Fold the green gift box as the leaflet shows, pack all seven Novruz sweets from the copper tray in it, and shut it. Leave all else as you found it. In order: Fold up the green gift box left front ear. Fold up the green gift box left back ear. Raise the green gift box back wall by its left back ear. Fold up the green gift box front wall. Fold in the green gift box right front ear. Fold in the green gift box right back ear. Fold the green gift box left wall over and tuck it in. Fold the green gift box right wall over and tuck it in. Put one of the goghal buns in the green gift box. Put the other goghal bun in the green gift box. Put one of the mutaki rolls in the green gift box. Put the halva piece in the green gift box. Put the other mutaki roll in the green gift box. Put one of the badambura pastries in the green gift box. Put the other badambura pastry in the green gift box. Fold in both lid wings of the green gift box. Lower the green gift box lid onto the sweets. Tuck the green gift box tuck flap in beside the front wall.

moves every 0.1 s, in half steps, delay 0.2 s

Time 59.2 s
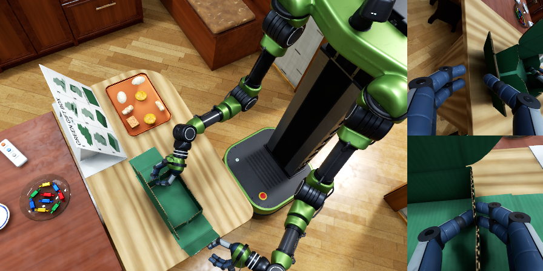C562 R468819362433558454443500582000t500493642i512508644m488508644e560798457 L525811293421559515472443577024t500520645i512479647m488478647e618792345

L433456569492512510500t500504501i500499500m500499500
L431472567492514510500t500511501i500492500m500492500
L433486563492516508500t500512502i500492501
L453494545494512506500t500511501
Lt500507500
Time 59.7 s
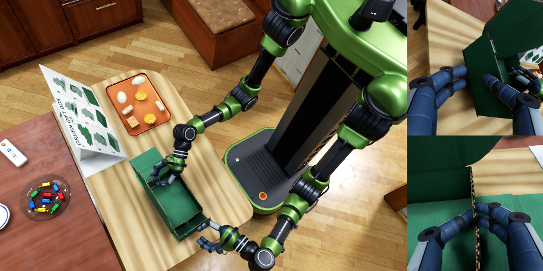C562 R468819362433558454443500582000t500493642i512508644m488508644e560798457 L512800307419555520482445582026t500521645i512478646m488478646e614792348

Lt500505500
hold
hold
Lt500501500
hold
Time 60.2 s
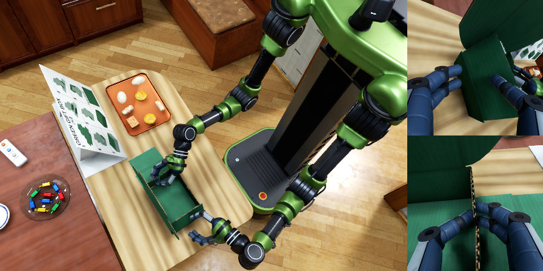C562 R468819362433558454443500582000t500493642i512508644m488508644e560798457 L507799312418553522488447584043t500532645i512472647m488472646e611792349

L498500502t500499500
L498502502
hold
Lt500499501
Lt500499501
Lt500499501
Lt500499500
hold
Rt500520488i500483492m500483492 L490508510504496506500t500508500i500492500m500492501
Rt500523486i500481490m500481491 L474518524512486514500t500514500i500489500m500489501
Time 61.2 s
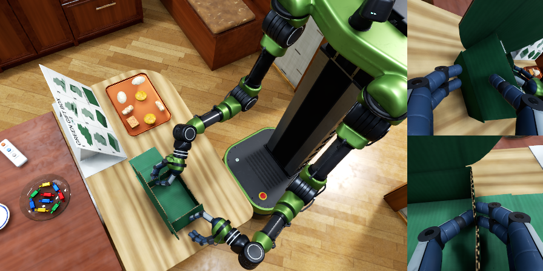C562 R468819362433558454443500582000t500493642i512508644m488508644e560798457 L507799313418553523488447584040t500529646i512472647m488472646e611792349

R500518498 L461532533520478518500t500510499i500493500m500493500
R500514500i500481490 L455540533522472514500t500510499i500494500m500495500
Rt500523485 L458540523520476510500t500494499i500505499m500505499
Rm500481490 L470534511516486510500t500481497i500513498m500514498
L484528502512496510500t500471494i500521496m500521496
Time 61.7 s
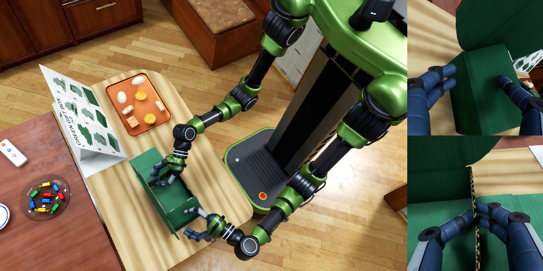C562 R468819362433558454443500582000t500494641i512507644m488507644e560798457 L500804317412544518484437576061t500541645i512463647m488463647e613794354

L492526496510500512500t500465488i500525493m500525493
L496526494510502512500t500476492i500519495m500518495
L496532496512504514500t500490497i500507498m500512497
L498536498512506516500t500500501i500497502m500506499
L496538500512506516500t500504503i500491504m500501501
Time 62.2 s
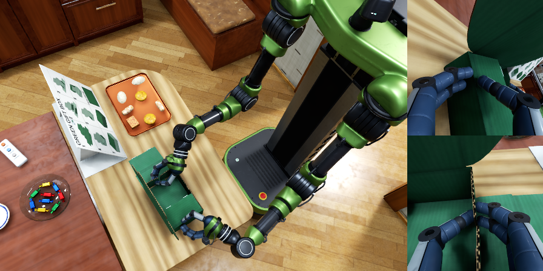C562 R468819362433558454443500582000t500494641i512507644m488507644e560798457 L498809316408535518487429569010t500512639i512490641m488481643e613794354

L494534506504504502500t500506503i500489504m500495503
L488526512486498478500t500505503i500490503m500492504
L484518520469494457500t500499500i500498500m500498500
L482508524459490447500t500493498i500506498m500505498
L484506522457488445500t500495499i500502500m500503500
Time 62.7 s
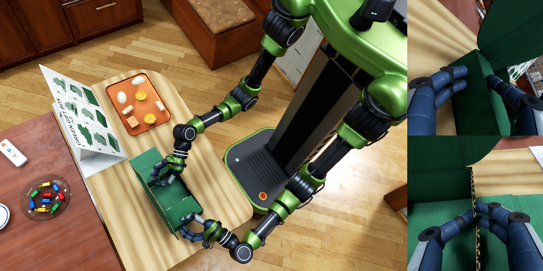C562 R468819362433558454443500582000t500494641i512507644m488507644e560798457 L497813316408533520489428568030t500526644i512479645m488479645e611793352

L488508520457488445500t500487497i500508499m500512498
L494516516461486447500t500479493i500512496m500521494
L496522516461486449500i500515495m500522493
L498530514467486451500t500488496i500512496m500516495
L500540516473486450500t500500501i500505499m500509498
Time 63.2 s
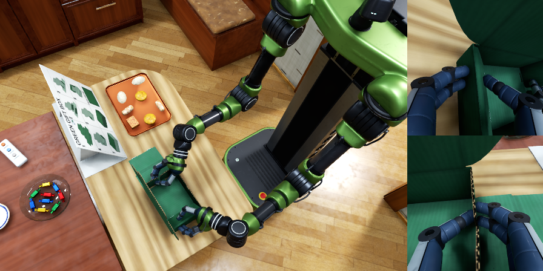C562 R468819362433558454443500582000t500494641i512507644m488507644e560798457 L495814318426568497461461583017t500516642i512484644m488480645e611795358

L504552514479486450500i500503500m500504499
L504554512481486450500t500499499i500501500m500499500
L504542506485488458500t500494499i500504500m500504500
L506528498t500480492i500515495m500515495
L510518494t500470486i500524491m500524491
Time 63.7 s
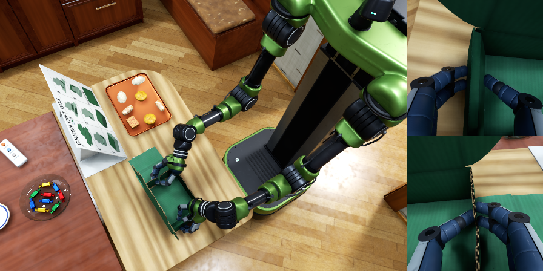C562 R468819362433558454443500582000t500494641i512507644m488507644e560798457 L496820320453585476445493583022t500520643i512482645m488481645e605793360

L512516490i500524490m500524490
Lt500472486m500522491
L508512494t500476487
L506506500t500482491i500520491m500519492
L506504500
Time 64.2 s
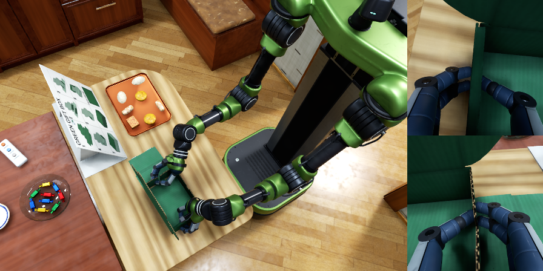C562 R468819362433558454443499582000t500494641i512507644m488507644e560798457 L497822319460588473442499582003t500509639i512488643m488488643e602792360

L506502500
L504500500
L504500500
Lt500479489i500520491
hold
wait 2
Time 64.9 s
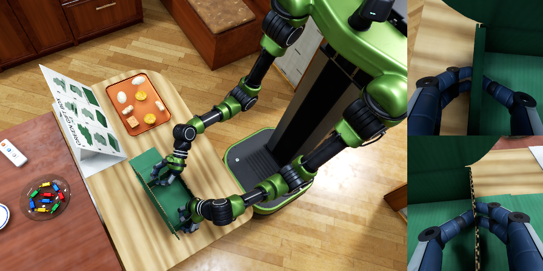C562 R468819362433558454443500582000t500494641i512507644m488507644e561798457 L497822319461588473442500582003t500510640i512489644m488489644e603792360

Lt500483492i500516493m500515494
L500502500500500502500t500489496i500512495m500510496
L498502498492500512500t500494499i500507497m500506498
L496502496482500524500t500497500i500505498m500503499
L492500492475500532500t500498500i500504499m500502499
L488500490473500537500t500499500i500503499m500500501
L486502488477500532500t500499500i500501500m500499501
L486502486481500528500t500499500m500498501
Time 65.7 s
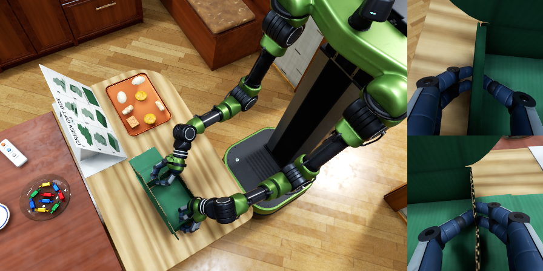C562 R468819362433558454443500582000t500494641i512507644m488507644e560798457 L497821318452581467442500582006t500512642i512489644m488489644e607795363

L488502488482500524500t500498500m500501499
L490502490484500520500m500501500
L494506492488500514500t500498500i500500501
hold
Lm500501500
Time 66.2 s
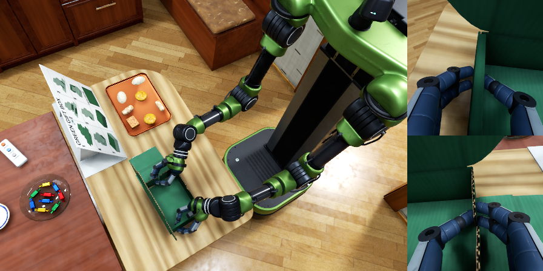C562 R468819362432558454444499583000t500494641i512508644m488507643e560798457 L494820316438565457443500582008t500514644i512489644m488489645e613797367

L498512496t500497499i500501500
hold
Lm500501500
hold
hold
R500502498500500500500
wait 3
